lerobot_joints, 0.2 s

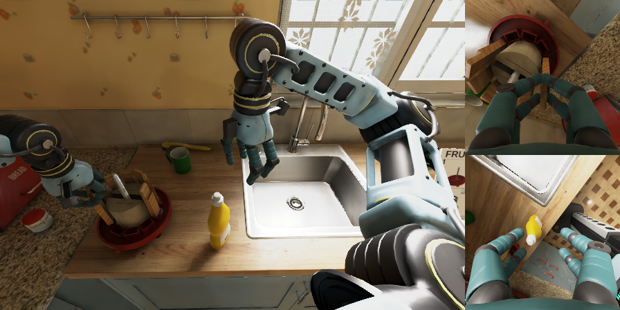R joints 104 65 -70 124 -66 113 64, 349 -235 1231, 0 0 -100, -100 -1 0, 54, tips 19 -35 131, 19 35 131, -19 35 131, -19 -35 131. L joints 121 17 -128 79 -62 62 139, 579 90 1109, 21 -4 -98, 1 100 -3, 0, tips 19 4 129, 19 -6 130, -19 -8 130, -19 12 131. Torso joints 792. Base. Head -34 40. Camera 125 -49 1502, 64 -43 -64, -56 -83 0
{"right_j1.pos": 104.1, "right_j2.pos": 65.0, "right_j3.pos": -70.4, "right_j4.pos": 123.8, "right_j5.pos": -65.9, "right_j6.pos": 112.6, "right_j7.pos": 63.9, "right_grip.pos": 48, "right_thumb_x.pos": 18.6, "right_thumb_y.pos": -35.2, "right_thumb_z.pos": 130.8, "right_index_x.pos": 18.6, "right_index_y.pos": 34.9, "right_index_z.pos": 131.2, "right_middle_x.pos": -18.6, "right_middle_y.pos": 35.0, "right_middle_z.pos": 131.0, "right_ring_x.pos": -18.6, "right_ring_y.pos": -35.3, "right_ring_z.pos": 131.4, "left_j1.pos": 121.1, "left_j2.pos": 16.9, "left_j3.pos": -128.2, "left_j4.pos": 79.1, "left_j5.pos": -61.9, "left_j6.pos": 62.2, "left_j7.pos": 138.7, "left_grip.pos": 0, "left_thumb_x.pos": 18.8, "left_thumb_y.pos": 3.8, "left_thumb_z.pos": 129.5, "left_index_x.pos": 18.6, "left_index_y.pos": -5.6, "left_index_z.pos": 130.1, "left_middle_x.pos": -18.6, "left_middle_y.pos": -7.6, "left_middle_z.pos": 130.2, "left_ring_x.pos": -18.6, "left_ring_y.pos": 11.9, "left_ring_z.pos": 130.8, "t1.pos": 792.1, "forward.pos": 0.0, "left.pos": 0.0, "turn_left.pos": 0.0, "pan.pos": -33.7, "tilt.pos": 39.7}

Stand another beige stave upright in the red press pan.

{"right_j1.pos": 104.1, "right_j2.pos": 65.0, "right_j3.pos": -70.4, "right_j4.pos": 123.8, "right_j5.pos": -65.9, "right_j6.pos": 112.6, "right_j7.pos": 63.9, "right_grip.pos": 48, "right_thumb_x.pos": 18.6, "right_thumb_y.pos": -35.7, "right_thumb_z.pos": 131.0, "right_index_x.pos": 18.6, "right_index_y.pos": 35.4, "right_index_z.pos": 130.5, "right_middle_x.pos": -18.6, "right_middle_y.pos": 35.8, "right_middle_z.pos": 131.0, "right_ring_x.pos": -18.6, "right_ring_y.pos": -35.6, "right_ring_z.pos": 131.0, "left_j1.pos": 120.4, "left_j2.pos": 16.8, "left_j3.pos": -128.5, "left_j4.pos": 79.2, "left_j5.pos": -62.4, "left_j6.pos": 61.2, "left_j7.pos": 139.1, "left_grip.pos": 0, "left_thumb_x.pos": 19.0, "left_thumb_y.pos": -16.7, "left_thumb_z.pos": 116.0, "left_index_x.pos": 18.6, "left_index_y.pos": 26.2, "left_index_z.pos": 106.6, "left_middle_x.pos": -18.6, "left_middle_y.pos": 25.3, "left_middle_z.pos": 106.8, "left_ring_x.pos": -18.6, "left_ring_y.pos": -22.7, "left_ring_z.pos": 108.0, "t1.pos": 792.1, "forward.pos": -0.1, "left.pos": -0.2, "turn_left.pos": 0.0, "pan.pos": -33.7, "tilt.pos": 39.7}
